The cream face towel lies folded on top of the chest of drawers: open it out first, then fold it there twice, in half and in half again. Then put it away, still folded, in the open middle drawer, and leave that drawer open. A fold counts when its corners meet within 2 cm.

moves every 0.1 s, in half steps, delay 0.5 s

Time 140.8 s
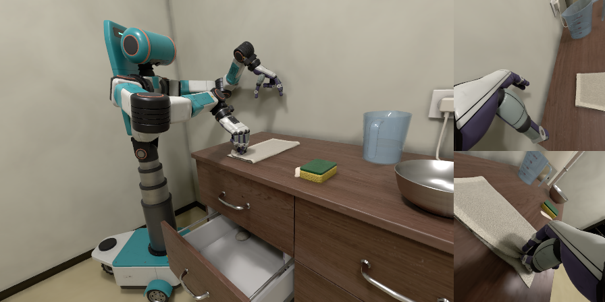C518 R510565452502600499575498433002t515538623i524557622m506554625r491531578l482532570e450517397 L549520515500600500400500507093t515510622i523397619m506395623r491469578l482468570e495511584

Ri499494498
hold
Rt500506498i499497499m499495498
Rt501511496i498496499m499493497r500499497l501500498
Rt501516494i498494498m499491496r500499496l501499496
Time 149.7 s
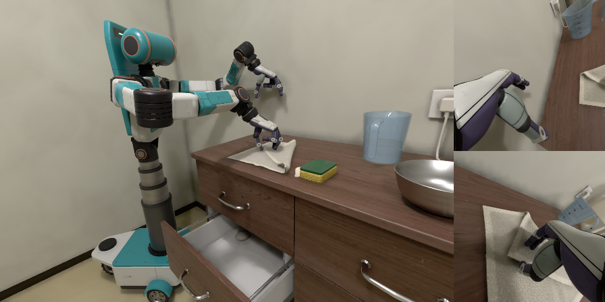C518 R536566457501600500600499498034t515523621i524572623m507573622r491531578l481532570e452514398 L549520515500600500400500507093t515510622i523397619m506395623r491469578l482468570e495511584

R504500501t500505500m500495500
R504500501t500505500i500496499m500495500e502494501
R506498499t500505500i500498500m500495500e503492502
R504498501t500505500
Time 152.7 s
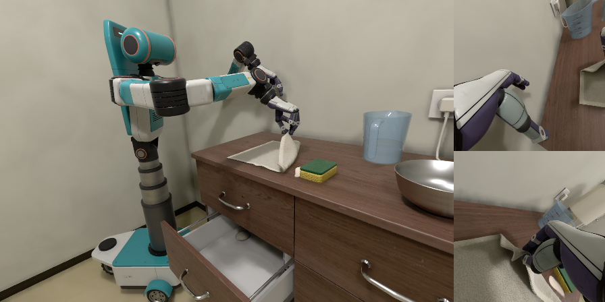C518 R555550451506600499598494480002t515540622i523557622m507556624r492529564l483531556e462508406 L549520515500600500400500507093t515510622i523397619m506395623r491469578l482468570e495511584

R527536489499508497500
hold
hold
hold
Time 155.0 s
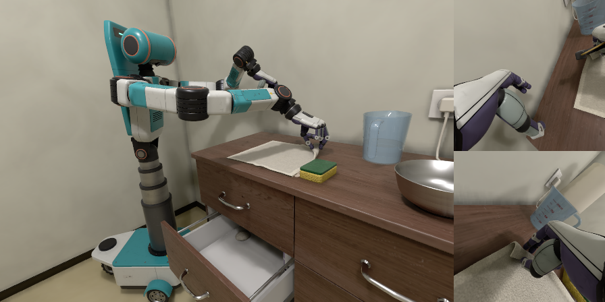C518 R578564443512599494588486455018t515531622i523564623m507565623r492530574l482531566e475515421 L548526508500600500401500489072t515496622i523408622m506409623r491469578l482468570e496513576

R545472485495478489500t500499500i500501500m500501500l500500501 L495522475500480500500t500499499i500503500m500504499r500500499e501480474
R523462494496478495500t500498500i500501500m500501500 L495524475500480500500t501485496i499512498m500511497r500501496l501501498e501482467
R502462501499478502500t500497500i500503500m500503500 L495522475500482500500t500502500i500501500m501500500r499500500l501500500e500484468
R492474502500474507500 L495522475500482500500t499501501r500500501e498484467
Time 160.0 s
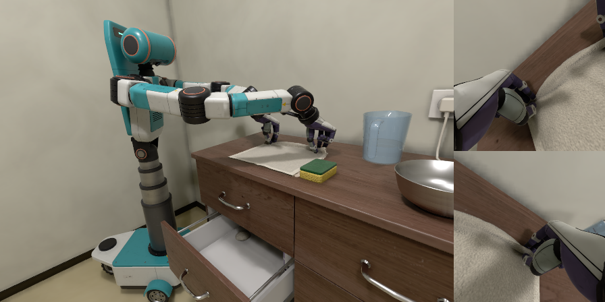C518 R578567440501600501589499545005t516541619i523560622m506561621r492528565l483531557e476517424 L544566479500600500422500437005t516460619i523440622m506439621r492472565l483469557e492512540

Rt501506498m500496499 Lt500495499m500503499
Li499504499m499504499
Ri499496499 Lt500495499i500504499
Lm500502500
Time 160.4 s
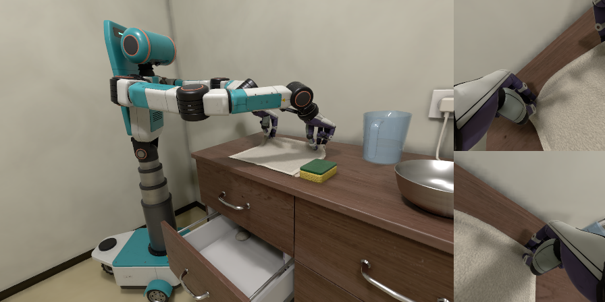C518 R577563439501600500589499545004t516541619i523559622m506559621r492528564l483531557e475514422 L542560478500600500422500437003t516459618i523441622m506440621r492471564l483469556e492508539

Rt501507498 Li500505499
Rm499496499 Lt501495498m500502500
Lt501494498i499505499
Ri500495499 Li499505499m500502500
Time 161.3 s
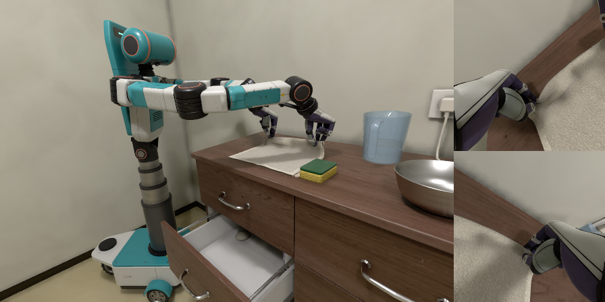C518 R576560439501600500589499545002t516541620i523558622m506558622r492528564l483531557e474513420 L542560478500600500422500437000t515455619i523445621m506446621r492471564l483469556e493508539

Rt500509497i499494498 Lm500502501
Lt500498499i499502499m500501499
Lt500494497i499504498m500503498r500500497l501500499
Lt500495498i499503499m500503499r500501496l501500497
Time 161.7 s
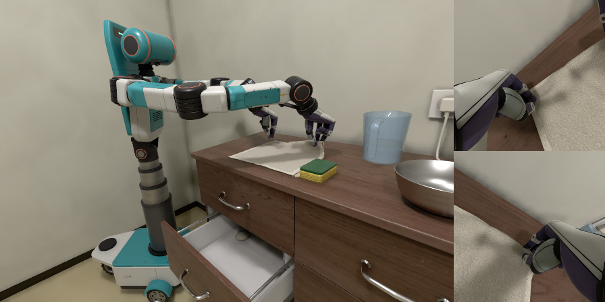C518 R576560439501600500589499545002t516541620i524558622m506557622r492528564l483531557e474513420 L542560478500600500422500437000t515455619i523446621m506447621r492471564l483469556e493508539

L500498500t500497499m500502500r500501497
L505502503t500504500i500496501m500495500l501500500
L510504507t500516501i502486503m500484501r500500502l500500502
L512504508t500523500i501481502m500480500r500499503l500499502
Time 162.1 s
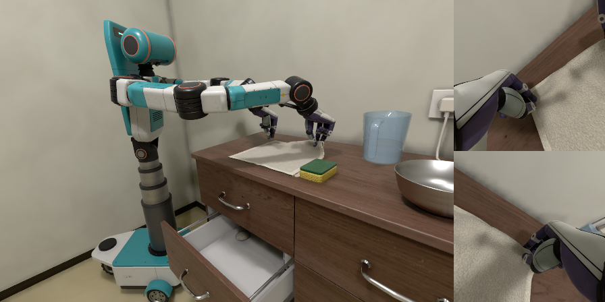C518 R576560439501600500589499545001t516541621i524558622m506557622r492528564l483531557e474513420 L542560478500600500422500437000t515456622i524447621m506447623r491469578l482468570e493508539

L512504508t500519500i500483501m500484500l500499502
R498498499 L512506508i498490500l500499502
L510506510
L512504508
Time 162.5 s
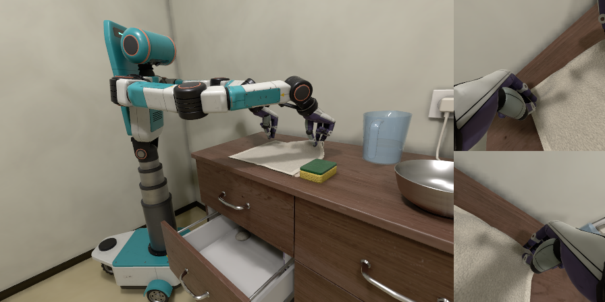C518 R576560439501600500589499545001t516541621i524558622m506557622r492528564l483531557e474513420 L543560478500600500422500437000t515458622i524445621m506445623r492470575l482468567e493508539

L512504508
L512504508
L509506508
L504512505
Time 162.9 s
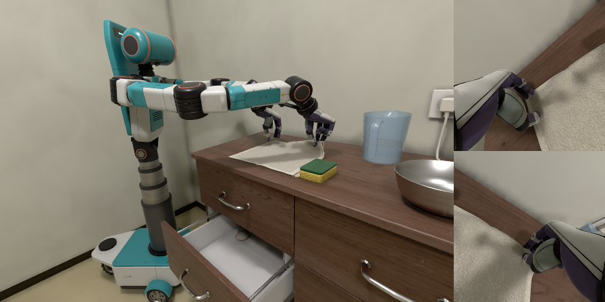C518 R576560439501600500589499545001t516541621i524558622m506557622r492528564l483531557e474513420 L546561480500600500422500437037t515479622i524426623m506426623r492469578l482468569e493509540

L502518501
L500520500
L500516500
L500508500
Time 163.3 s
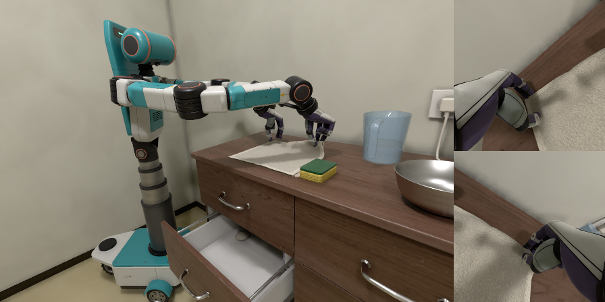C518 R576560439501600500589499545001t516541621i524558622m506557622r492528564l483531557e474513420 L549563482500600500422500437040t515480622i523425623m506425623r492469578l482467570e493509540

L497504501t500497500i500503500m500502500
L497504498t501494500r500500499
L495504497t501489498i500505499m500505499r500501496l501501498
L493504495t501485496i500508499m500508498l502501496
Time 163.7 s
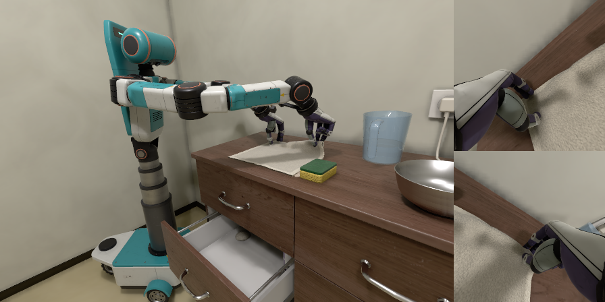C518 R576560439501600500589499545001t516541621i524558622m506557622r492528564l483531557e474513420 L549567482500600500422500437040t515480622i523425623m506425623r492469578l482467570e493511540

L493502495r500501496
L492502494t501492498i500505499m500505499r500501496l502501496
L492502494i500504500m500503500r500501496l501501496
L493500495t500497500m500503500r500501496l501501496
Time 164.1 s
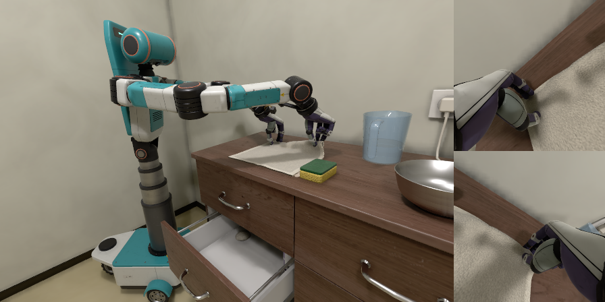C518 R576559439501600500589499545001t516541621i524558622m506557622r492528564l483531557e474513420 L549567482500600500422500437036t515478622i523427623m506426623r492469578l482467570e492512540

L493500495t500497500i499504500m500503500r500501496l501501496
L492502494t500496499i499504499m500504499r500501496l501500497
L492502494t500496499i500504499m500504499r500501496l501500497
L493500495i500504499r500501496
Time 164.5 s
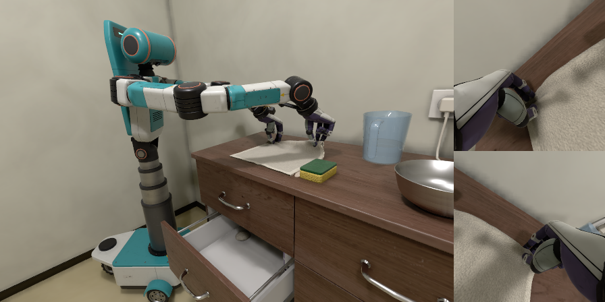C518 R576560439501600500589499545001t516541621i524558622m506557622r492528564l483531557e474513420 L548567481500600500422500437014t516463618i523434622m506434621r492470573l483469565e492512540

L495500497r500500496l500499498
Lt500497500m500502500
Li500503500r500500497
Lt500496499m500503500r500500497
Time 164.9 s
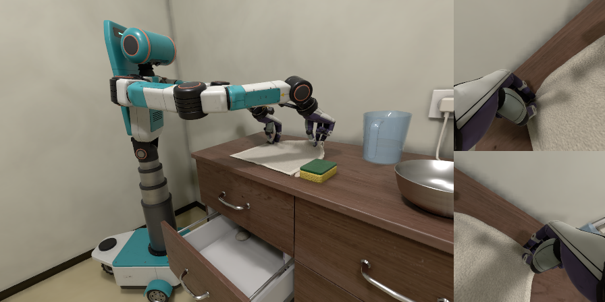C518 R576559439501600500589499545001t516541621i524558622m506557622r492528564l483531557e474513420 L547567480500600500423500437007t516460618i523438622m506438621r492471569l484470560e492512539

Lt500495498i500504499m499504499
L498494499i499504499
L497482498i499504499m500504499
L492470494
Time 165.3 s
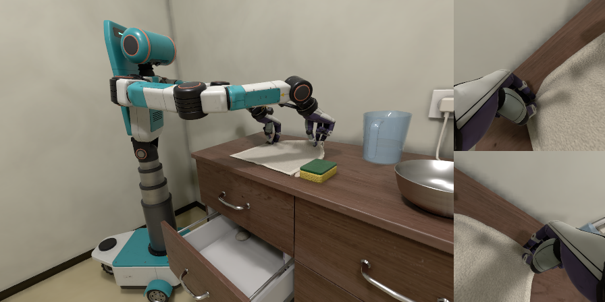C518 R576559439501600500589499545001t516541621i524558622m506557622r492528564l483531557e474513420 L546567479500600500422500437005t517460619i523439622m506439621r492472565l483469557e492512539

L488462492
L490468493t500494498
Li500504499
hold
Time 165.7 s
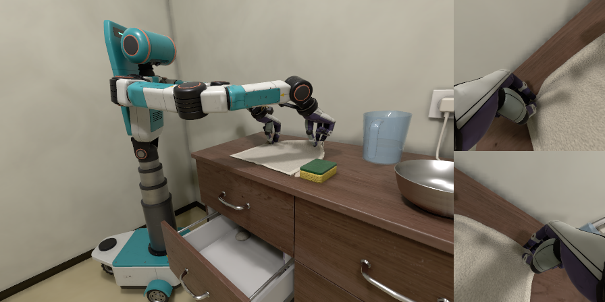C518 R576560439501600500589499545001t516541621i524558622m506557622r492528564l483531557e474513420 L546567479500600500422500437003t517459619i523441622m506440621r492472564l483469556e492512539

L500500500
Lm499504499
R488482489 L488480489500504500500e500484500
R471454475 L471454475500510500500e501468496
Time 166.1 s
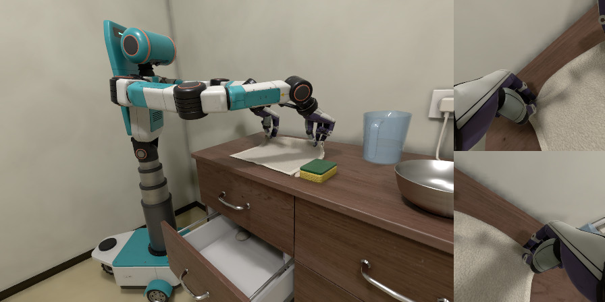C518 R576559439501600500589499545001t516541621i524558622m506557622r492528564l483531557e474513420 L544560478500600500422500437003t517459619i523441622m506441621r492472564l483469556e492509538

R454444461 L456444462501514498500
R445456453501500503500 L445454453500518500500
R440482449 L443480446500520500500e491472477
R439504448 L443504446500518500500e489480470
R441526448 L443526449500516500500
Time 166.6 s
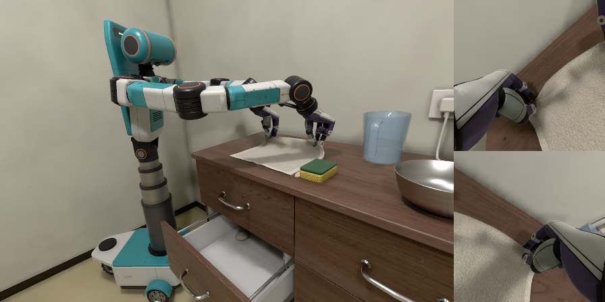C518 R576559438501600500589499545001t516541621i524558622m506557622r492528564l483531557e473513419 L544560477500600500422500437003t517459619i523441622m506441622r492472564l483469556e492508538

R449546455 L450546456499514502500
R459554464 L459554464499510502500
R466548472 L467548470500506500500
R476530481 L478532480500504500500
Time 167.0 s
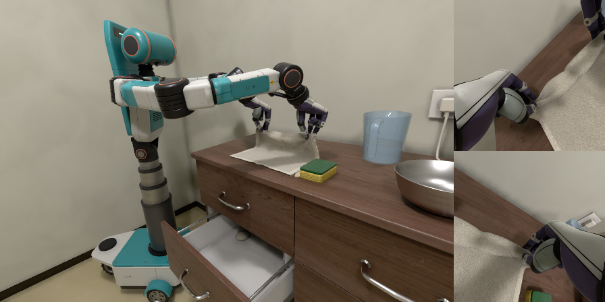C518 R564550428500600500590500544001t516541621i524558622m506557622r492528564l483531557e463510407 L532550467501600500414500448002t517459619i523442622m505442622r492472564l483469556e491501535

R491512492
hold
R501498503
hold
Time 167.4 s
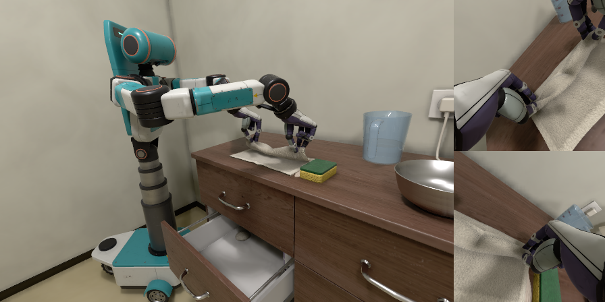C518 R553558418500600500590500545001t516541621i524558622m506557622r492528564l483531557e451513398 L521559457500600500409500458002t517459619i523442622m505442622r492472564l483469556e488505529

hold
hold
L499498502
hold
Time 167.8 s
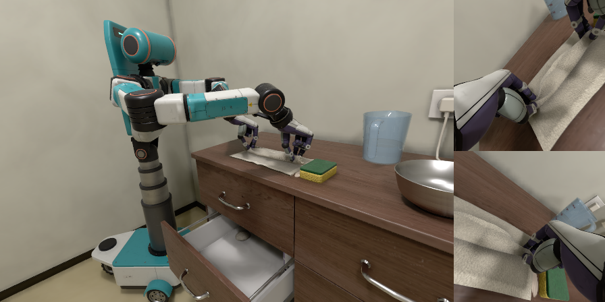C518 R550563415500600501590500545001t516541621i524558622m506557622r492528564l483531557e448515396 L518563454500600500409500459002t517459619i523442622m505442622r492472564l483469556e487508526

hold
R498500499
R492500494
R487502491m500495498 L500502500t499494498r499499499
R490502493t500503498i499498499m500499499r500501502l501500503 Lt499499500i500501500m501500500r499499502l500500502
Rt500493500i499505501m500505500r500500505l500500504 Lt498507502i500495501m501494501r499499506l501501507
Rt499487501i500509501m500510500r500501509l500500510 Lt498513502i500491501m501490501r499498512l500500510
Rt500486502i500510501m500510501l499501511 Lt498513502l499499511
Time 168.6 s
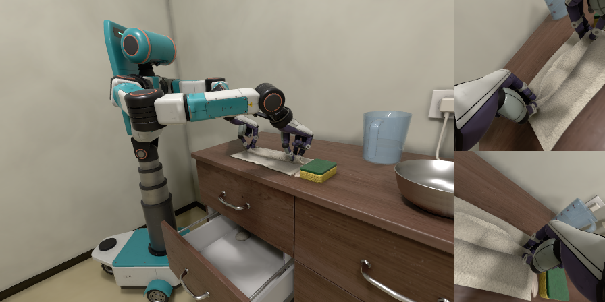C518 R550563416500600500590500545001t516541621i524558622m506557622r492528564l483531557e448515396 L518563455500600500409500459002t517459619i523442622m505442622r492472564l483469556e487508527

Rt500491501i500506501m500506501 L497500501t499508501r500498506
Ri500502500r500501503l500501505 Ll499498504
Rt500499500 Ll500499502
R500498500498500503500r499501502l500501502 L502498501499500502500i500499500m500499500
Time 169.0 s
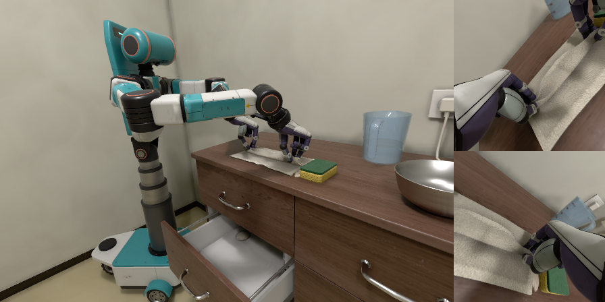C518 R548563414500600501590500545004t515540620i524559622m506559622r492529567l483531559e446515395 L518563455500600500409500459006t517461620i523440622m506440622r492471567l483469559e487508527

R507492505493500514500t500497500i500504500m500503500 L505492506494500513500t500504500i500496500m500496500
R514486507487500525500t500493500i500507500m500507500 L512486511487500525500t500507500i500493500m500493500
R518484510483500532500t500494500 L515484513485500533500
R516486509482500534500 L514486515485500533500e513498526
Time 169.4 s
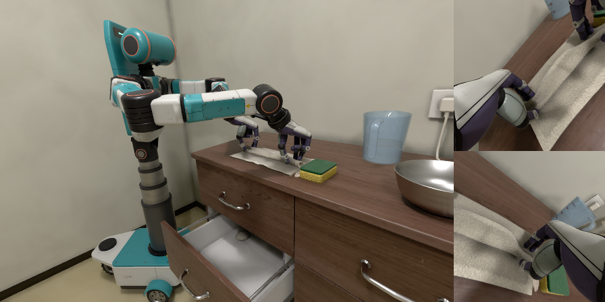C518 R548563414500600501590500545026t515527622i524568623m506568623r492530576l482532569e446515395 L518563455500600500409500459026t515473622i523432623m507432623r491469578l482468569e487508527

R517484507483500532500 L513486513485502533500e513490523
R516484509482500529500 L512486511486500531500e508484520
R508490506490500518500 L508490506492500519500e503488509
R502496501497500505500
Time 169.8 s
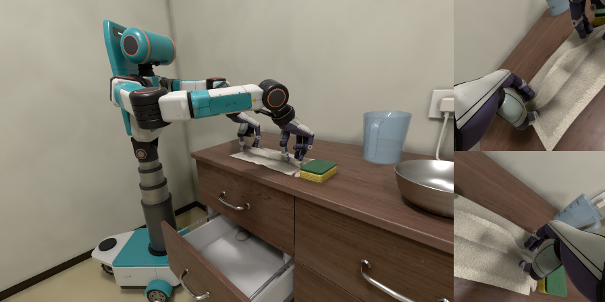C518 R549562415490599496589511544033t515524622i524572623m506572623r491531578l481532570e453513399 L519562455490599495409489459033t515477622i523428623m507428623r492468578l482468570e489508530

L497498498500500500500
L497498501
R501498503
R501500503
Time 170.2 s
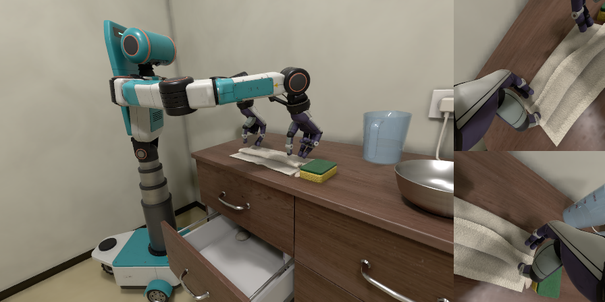C518 R552559416466592484583538541040t515520622i524575623m506575623r491531578l481532570e469508413 L521559458465593484415462462040t515480622i523425623m507425623r492468578l482468570e491507535

R501500503 L499500502
L499502502
R501500503
L499500502
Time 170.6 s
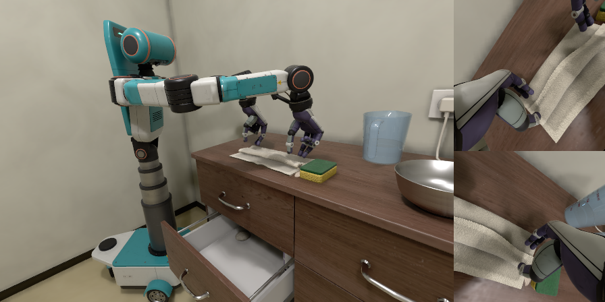C518 R552558416464591482582541540040t515520622i524575623m506575623r491531578l481532570e470507414 L521558458463591483416460463040t515480622i523425623m507425623r492468578l482468570e491506535

L498498499
hold
R497504498 L497504498
R493512495 L492516497
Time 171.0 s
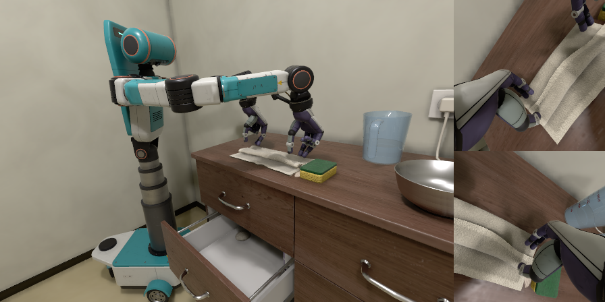C518 R552558416464591482582541541040t515520622i524575623m506575623r491531578l481532570e470507415 L522558458463591483416460463040t515480622i523425623m507425623r492468578l482468570e491506536

R486514488 L481518492
R476508481 L469508486
R468500476e469496467 L460498480
R468500473 L460498477
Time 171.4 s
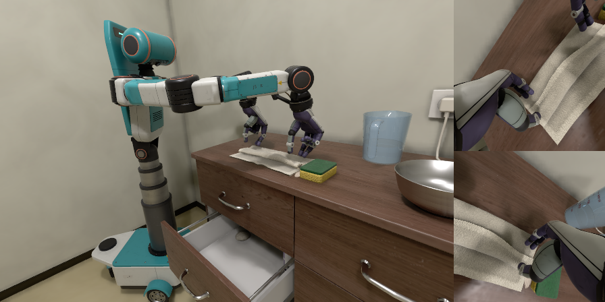C518 R552559416464591482582540541040t515520622i524575623m506575623r491531578l481532570e471507415 L522558458463591483416460463040t515480622i523425623m507425623r492468578l482468570e491506536

R469500471 L461500478
R467500470 L461498478
R466498469 L461498478
R466498469 L460500480
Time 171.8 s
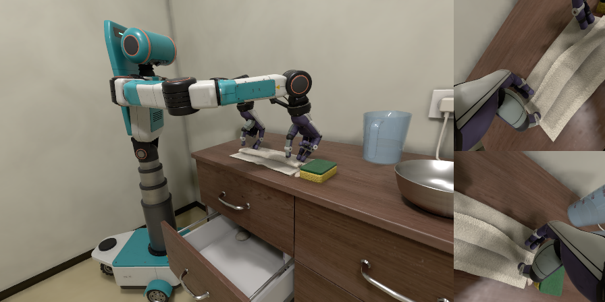C518 R550561414464591482582540541040t515520622i524575623m506575623r491531578l481532570e467509411 L518561456463591483416460463040t515480622i523425623m507425623r492468578l482468570e491508535

R466500472 L459500482e494494484
R465498473 L460498480
R470480480t500497500i500503500m500503500 L467478485e495480487
R481448492t500495500i500505500m500505500 L477446494e499448497
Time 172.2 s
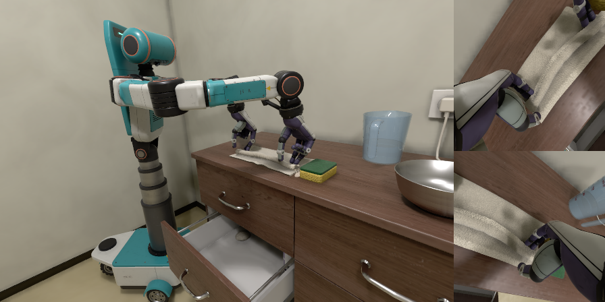C518 R542561408464591482582540540040t515520622i524575623m506575623r491531578l481532570e460508404 L509561452463592483416460463040t515480622i523425623m507425623r492468578l482468570e489509532

R489438509499508497500 L489430512501506496500e506424509
R489460524498520492500t500497500 L495436533504516488500e512432532
R489484534497528486500 L495448545505524482500e515448545
R488494543499532484500 L495454553506528480500
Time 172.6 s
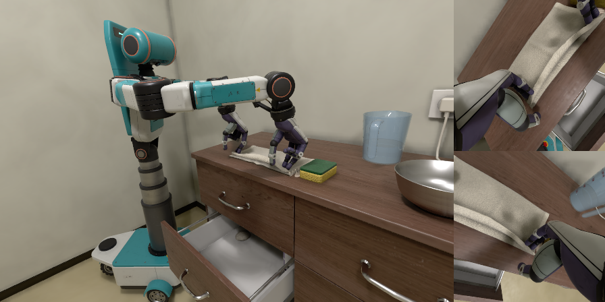C518 R536562402464591482582540540040t515520622i524575623m506575623r491531578l481532570e453509398 L502561448464592483416460463040t515480622i523425623m507425623r492468578l482468570e488508528

R487496547500532486500 L498454559506528480500
R489494548500530486500 L501452562506528480500
R489496548499530484500 L503450566506520480500
R487498547499532484500 L504446571505508482500
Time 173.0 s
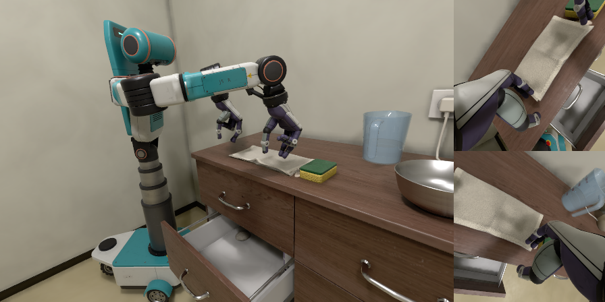C518 R532552403466593484586538534049t515516622i524580623m506580623r491531578l481532570e448505395 L497549449467593486413464467040t515480622i523425623m507425623r492468578l482468570e489495531

R488498545499532484500 L507444575507496483500e494436561
R487496547499532484500e495494497 L510444580506486485500e482414558
R487496547500532486500 L512442581506482485500e473412557
R487494547500530486500 L512440581506482485500e473428557
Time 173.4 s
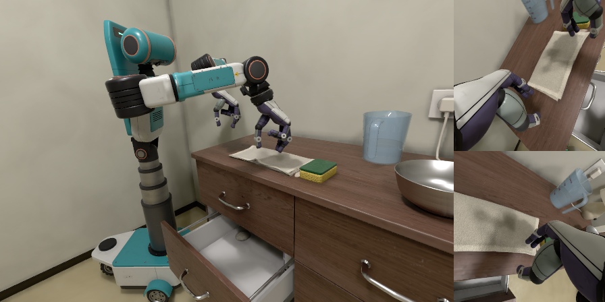C518 R530551413474596490595528512050t515515622i524580623m506580623r491531578l481532570e441505391 L498539462480598496403480486040t515480622i523425623m507425623r492468578l482468570e492486543

R487498547497530486500 L513442580506482487500e469434556
R489498548497532486500 L515444581506482487500e463434554
R489498548499532484500 L515444581506482485500e455434554
R487498547499532484500 L515442581506482485500e448434551
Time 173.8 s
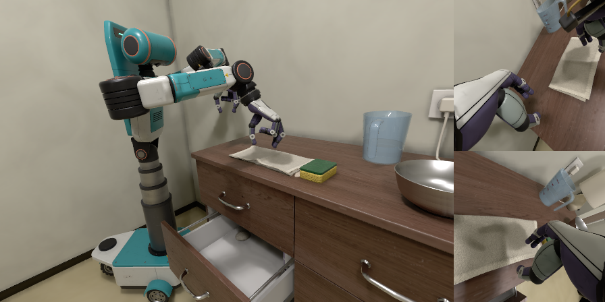C518 R527550423483598494598516488050t515515622i524580623m506580623r491531578l481532570e438505390 L500527479494600500401494484040t515480622i523425623m507425623r492468578l482468570e491472557

R487500544499532484500 L515442581505482486500e439434550
R487500544499530484500 L513442580505482486500e446450550
R482506548497530486500 L513444580506482485500e459470549
R475516553496532488500 L515444581506482485500
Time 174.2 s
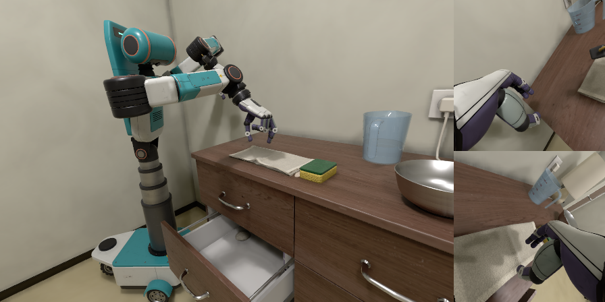C518 R525550434493600495594505465050t515515622i524580623m506580623r491531578l481532570e441505391 L504514497505600504405506471040t515480622i523425623m507425623r492468578l482468570e484457570

R469528556492532490500 L510456563505486489500
R461538556491532492500e561518552 L504480529
R467534541493524493500e548500543 L502496504
R485514519e525494524
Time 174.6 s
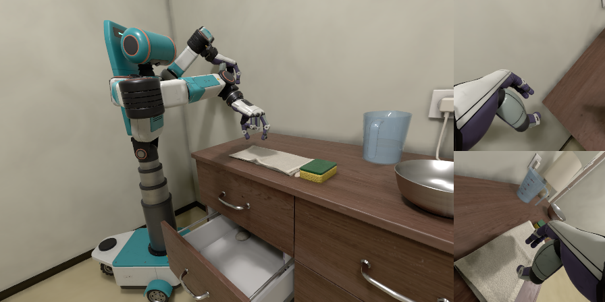C518 R523550442503600494584494446050t515515622i524580623m506580623r491531578l481532570e448507395 L507503513514599507410516460040t515480622i523425623m507425623r492468578l482468570e472444582

R495500504500504500500
hold
hold
R500500500
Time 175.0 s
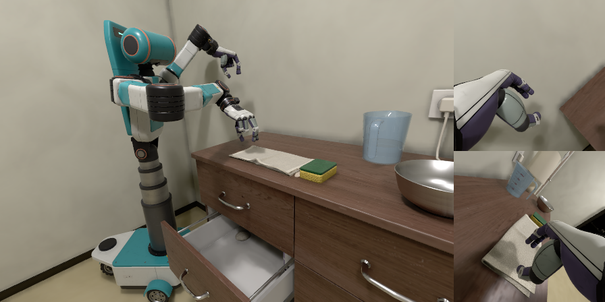C518 R518554454511599489568484428050t515515622i524580623m506580623r491531578l481532570e461512405 L510493528522597512417526451040t515480622i523425623m507425623r492468578l482468570e467441591

hold
R499500497 L497498498
hold
R498498499
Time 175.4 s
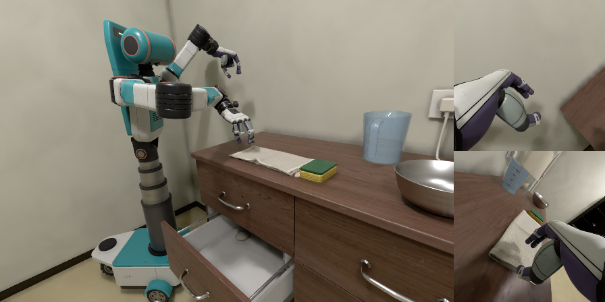C518 R515557458512598485561481423050t515515622i524580623m506580623r491531578l481532570e464511408 L510493528522597513417526451040t515480622i523425623m507425623r492468578l482468570e467441590

L500498500
hold
R497502501
R494522501e502498501
R492542502e503496502
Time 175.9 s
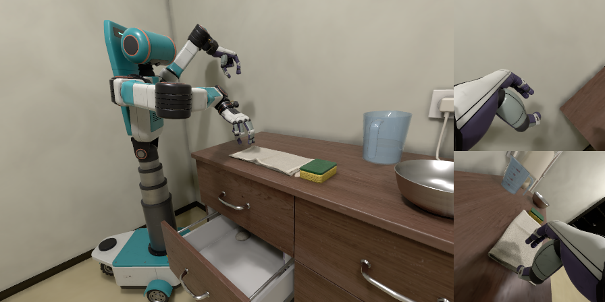C518 R515558457512598485561481423050t515515622i524580623m506580623r491531578l481532570e463511407 L510493528522597513417526451040t515480622i523425623m507425623r492468578l482468570e467441590

R494540501e502502501
R497528501
R500514500
R500504500t500503500i500498500m500498500
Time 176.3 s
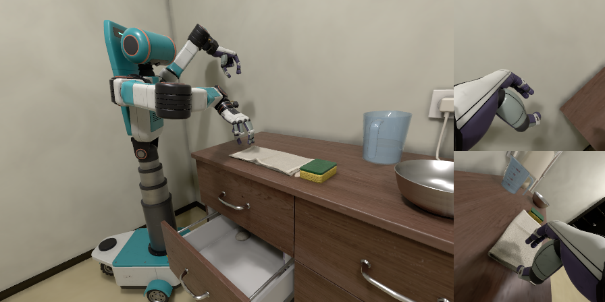C518 R514558457512598485561481423050t515515622i524580623m506580623r491531578l481532570e463511407 L510493528522597513417526451040t515480622i523425623m507425623r492468578l482468570e467441590

R501504498t501504500l501500500
R503504495t501508499i500496500m500496499r500500497l501500498
R503502492t502513498i499494500m500494499r501499496l502499496
R503502492t501508499i499496500m500496499r501499496
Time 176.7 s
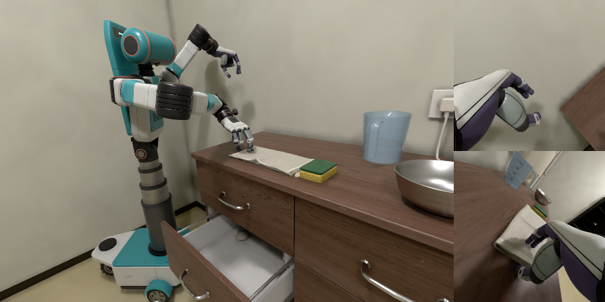C518 R513566458512598485561481423050t515515622i524580623m506580623r491531578l481532570e464512408 L510493528522597513417526451040t515480622i523425623m507425623r492468578l482468570e467441590

R505500493t501509499i500494500m500495499r500499496l502500496
R503498495t500508498i500494499m500494499r500499496l502500496
R503498495t500508498i500494499m500494499r500499496l501499496
R503498495t500506498i500494499m500494499r500499496l501499496
R503498495t500504500r500499496l500499496
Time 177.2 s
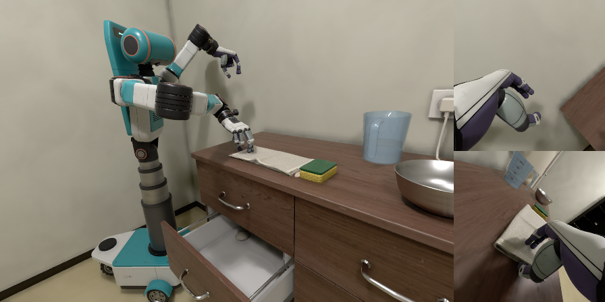C518 R514566457512598486561482423038t515523621i524575623m506576622r491531576l482532568e463512407 L510493528522597513417526451040t515480622i523425623m507425623r492468578l482468570e467441590

R503498495t500503500i500497500m500497500r500499496
R504500498t500503500i500497500m500497500r500499496l500500498
R504500498t500503500i500497500m500497500r500500496l501501498
R504498498t500504500i500497500m500497500
